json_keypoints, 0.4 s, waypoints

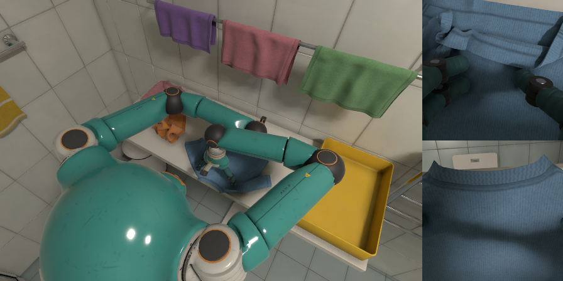R 339 -37 877, 0 0 -100, -6 100 0, 126, tips 0 -74 146, 12 73 147, -12 74 147. L 549 -82 887, 49 16 -86, 12 -99 -11, 41, tips 0 29 144, 12 -30 146, -12 -30 146. Base. Camera -22 -295 1667, 48 37 -79, 59 -81 -2
{"right": {"points": [338.9, -37.4, 997.1, 342.9, -110.2, 877.0, 334.3, 35.6, 877.2], "thumb": [0.0, -74.0, 145.8], "index": [11.5, 73.4, 147.0], "middle": [-11.5, 73.6, 147.0]}, "left": {"points": [490.4, -100.8, 989.7, 552.9, -112.1, 883.4, 545.4, -51.8, 890.2], "thumb": [0.0, 28.6, 144.4], "index": [11.5, -29.6, 145.9], "middle": [-11.5, -29.6, 146.1]}, "base": [0.0, 0.0, 0.000]}

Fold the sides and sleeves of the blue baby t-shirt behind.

{"right": {"points": [339.0, -37.0, 994.1, 342.9, -110.3, 874.3, 334.2, 35.6, 873.9], "thumb": [0.0, -74.0, 145.6], "index": [11.5, 72.1, 146.9], "middle": [-11.5, 72.2, 147.1]}, "left": {"points": [493.5, -100.4, 983.4, 556.6, -117.8, 876.4, 547.7, -45.8, 884.3], "thumb": [0.0, 36.1, 145.3], "index": [11.5, -34.7, 146.6], "middle": [-11.5, -34.7, 146.7]}, "base": [0.0, 0.1, 0.000]}
